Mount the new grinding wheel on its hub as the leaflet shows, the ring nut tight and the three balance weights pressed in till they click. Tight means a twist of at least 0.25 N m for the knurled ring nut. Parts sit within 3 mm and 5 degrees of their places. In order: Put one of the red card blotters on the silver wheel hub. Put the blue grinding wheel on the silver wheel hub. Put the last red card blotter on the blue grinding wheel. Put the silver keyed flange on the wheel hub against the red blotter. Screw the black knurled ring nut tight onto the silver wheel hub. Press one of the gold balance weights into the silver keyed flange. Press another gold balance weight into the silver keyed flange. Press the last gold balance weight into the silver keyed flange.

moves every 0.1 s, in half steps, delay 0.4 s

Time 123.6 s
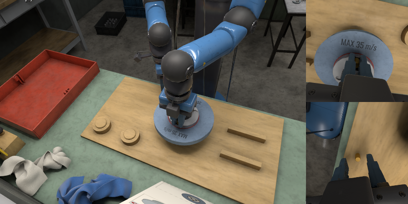C549 R496656403500600499505499400041e490606482 L506642346500600500410500544011e558595405

hold
L497504498
L497496498
L497494498
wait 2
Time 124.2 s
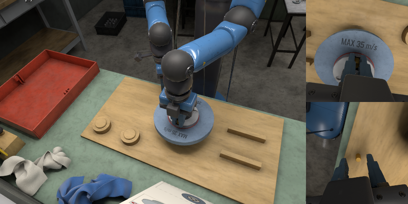C549 R496656403500600499505499400041e490606482 L506642347500600500410500544011e558595405

L497500498
L498504499500500500519
L498506499
hold
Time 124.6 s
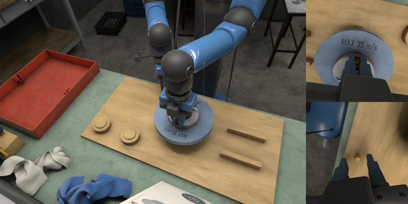C549 R496657402500600500505500400041e490606482 L506642347500600500410500544011e559595405

hold
hold
hold
R500500500 L500496500
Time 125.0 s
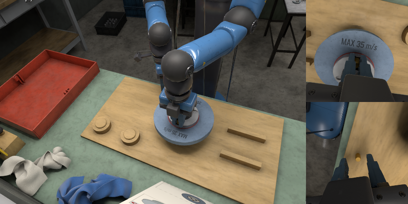C549 R496656403500600499505499400041e490606482 L506642347500600500410500544011e558595405

R501512498 L500476500
R502524497 L501454498500500500540
R503526500 L510450493500500500540
R502524501 L523458482500500500540
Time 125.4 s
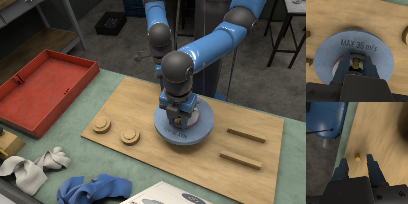C549 R496657402500600500505500400041e490606482 L506643346500600500410500544030e558595405

R502520501 L545474466500500500540
R500518500500500500460 L565490451500500500540
L576500446500500500526
L579504446
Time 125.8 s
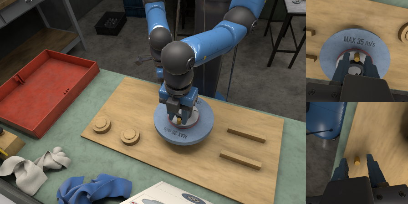C549 R496661402500600500505500400041e490606482 L507635346500600500410500544039e558595404

R500500500 L576512446
L574520449
L574526449
L574528449
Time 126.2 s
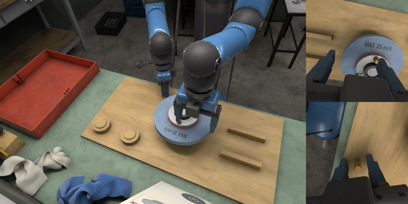C549 R496665402500600500505500400041e490606482 L520632336500600500410500544094e563594400

L570530452
L562532456
L546526467
L531514478
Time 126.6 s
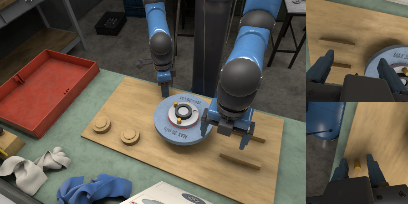C549 R496665402500600500505500400035e490606482 L537636325500600500410500544093e569594396

L515506489
L504500498
hold
hold
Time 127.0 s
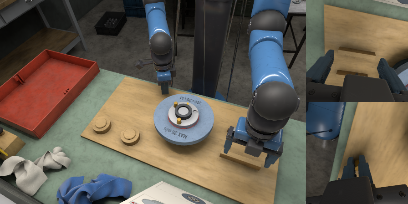C549 R496665402500600500505500400011e490606482 L550643315500600500410500544093e574592391

hold
hold
R500486500
R501468498
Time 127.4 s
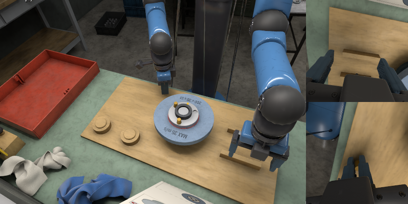C549 R496665402500600500505500400011e490606482 L552643314500600500410500544093e574592391

R508454486
R518444468
R528436451
R535434439502498501500
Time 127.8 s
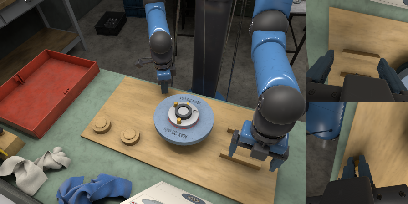C549 R496662402500600500505500400011e490606482 L552644314500600500410500544093e574592391

R538434434
R539436432501498498500
R539448429
R542460422498498499500
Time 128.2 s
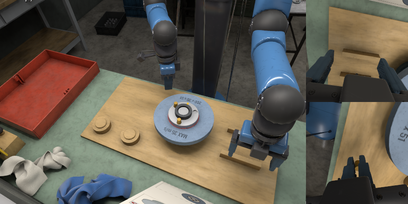C549 R501649394500600499505500400011e491606474 L552643314500600500410500544093e574592391

R547474418
R551488416500498500500
R549498422500498500500
R541506433498498499500
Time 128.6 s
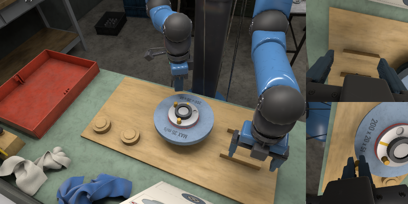C549 R510637378500600501506501400011e495602456 L552644314500600500410500544093e574592391

R523518462
R505528489
R499520502
R498506503
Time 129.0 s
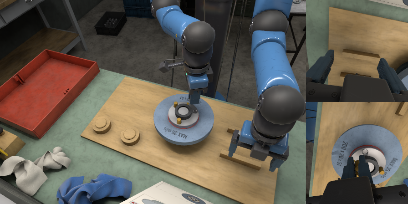C549 R521635360499600501508501400011e501593438 L552644314500600500410500544093e574592391

hold
hold
R500502500
R497504500
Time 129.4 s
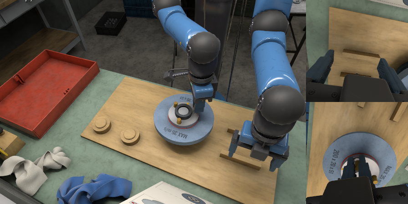C549 R522639357500600500508500400011e503590434 L552643314500600500410500544093e574592391

R497510500
R499514502
R502512501
R502510501
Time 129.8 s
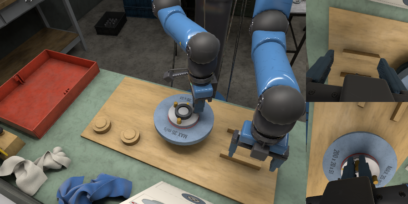C549 R522640357500600500508500400011e503590434 L552644314500600500410500544093e574592391

R502510501
R500510503
hold
hold
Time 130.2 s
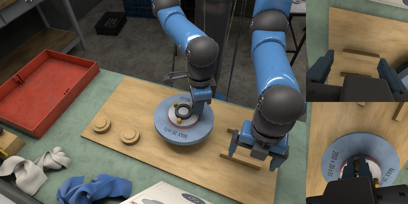C549 R522642357500600500508500400011e503591434 L552643314500600500410500544093e574592391

R502502501
R500496503
R500494503
hold
hold
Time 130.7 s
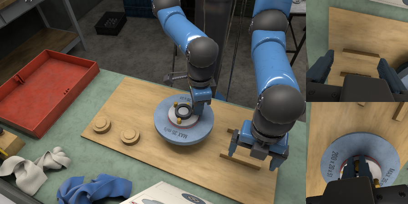C549 R522643357500600500508500400011e503591435 L552643314500600500410500544093e574592391

R500500500 L500498503
R500504500500500500519
R500506500
hold
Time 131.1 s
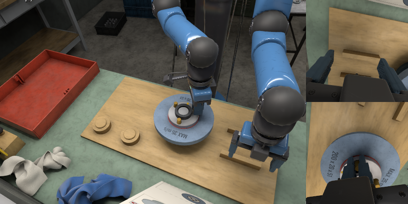C549 R522643357500600500508500400011e502591435 L552644314500600500410500544093e574592391

hold
hold
hold
R499500502
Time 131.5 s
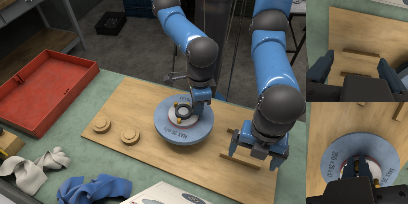C549 R522643357500600500508500400011e503591435 L552643314500600500410500544093e574592391

R500478500
R498454499500500500540
R492440504500500500540
R480442518500500500540
R452462539496500499540
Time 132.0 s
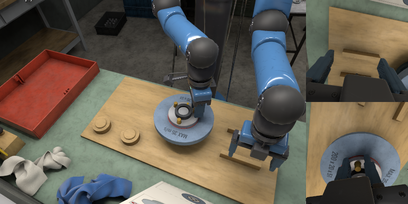C549 R522643357500600500508500400030e502591435 L552644314500600500410500544093e574592391

R426484558491500499540
R416500565488500499540
R414512564490500500535
R415528567499500502500
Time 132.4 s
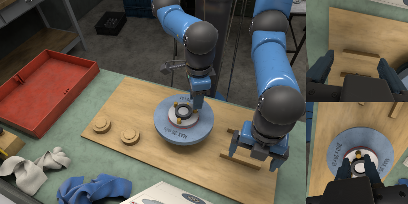C549 R520632359500600500508500400030e502591435 L552644314500600500410500544093e574592391

R418538566508500503500
R421546561513500502500
R427548553513500502500
R444538541
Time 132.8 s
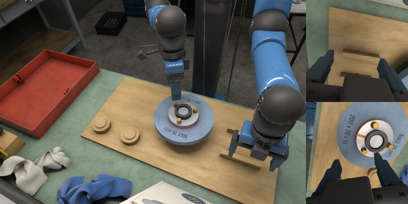C549 R502630372501600491508491401073e494600451 L552644314500600500410500544093e574592391

R463526527
R482512514
hold
hold
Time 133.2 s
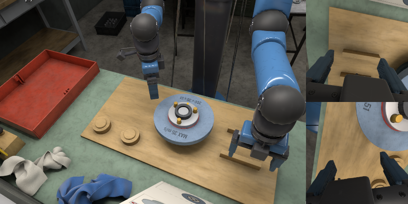C549 R485640385500600499508499400094e489604462 L552644314500600500410500544093e574592391

R500500500
R500500500501500498500
hold
hold
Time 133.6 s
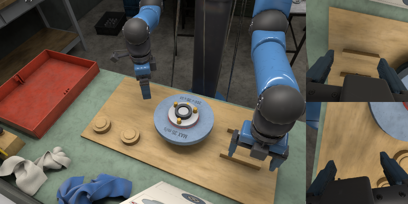C549 R479643389500600499508499400094e488604466 L552643314500600500410500544093e574592391

hold
hold
hold
hold
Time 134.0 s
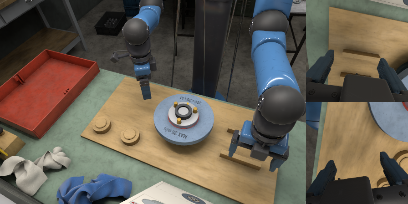C549 R479643389500600500508500400094e488604466 L552644314500600500410500544093e574592391

hold
hold
hold
hold
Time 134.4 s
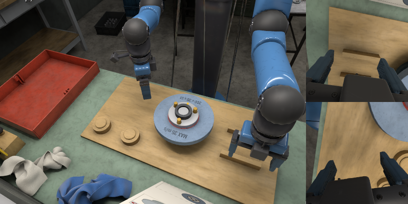C549 R479643389500600500508500400094e488604466 L552644314500600500410500544093e574592391

hold
hold
hold
hold
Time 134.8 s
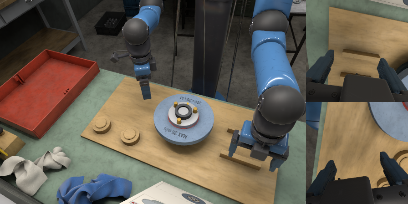C549 R479643389500600500508500400094e488604466 L552644314500600500410500544093e574592391

done
